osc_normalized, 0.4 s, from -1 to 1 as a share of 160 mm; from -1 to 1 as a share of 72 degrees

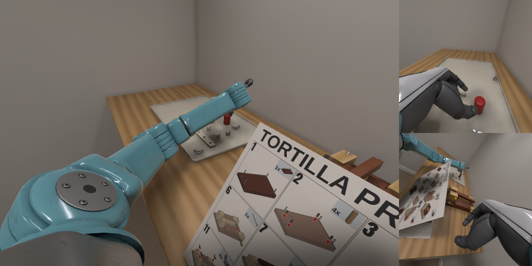R 422 -198 303, -1 1 -100, 52 86 1, 17, tips 15 24 124, 15 69 125, 7 44 74. L 611 652 74, 60 32 -74, 47 -88 0, 27, tips 15 -17 124, 15 -76 126, 7 -43 74. Base. Head 60 31. Camera 164 78 409, 43 74 -52, 87 -50 0

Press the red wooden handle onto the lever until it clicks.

[-0.008, -0.008, -0.001, -0.005, -0.009, 0.008, 0.64, 0.000, 0.000, 0.000, 0.000, 0.000, 0.000, 0.000, 0.000, 0.000, -0.001, 0.002, -0.009, -0.001, -0.001, 0.002, 0.43, 0.000, 0.000, 0.000, 0.000, 0.000, 0.000, 0.000, 0.000, 0.000, 0.000, 0.000, 0.000, 0.000, 0.000]
